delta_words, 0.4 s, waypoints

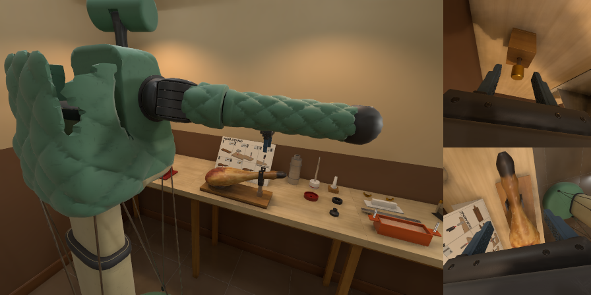R 265 349 1059, 0 100 0, -41 0 -91, 92. L -584 599 1775, -47 87 16, -32 0 -95, 55. Base. Camera 695, 1 32 95, 100 -3 0

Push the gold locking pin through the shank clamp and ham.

R near 1 tipaway 0 L left 1 down 3 tipaway 0 close 40 B500500500
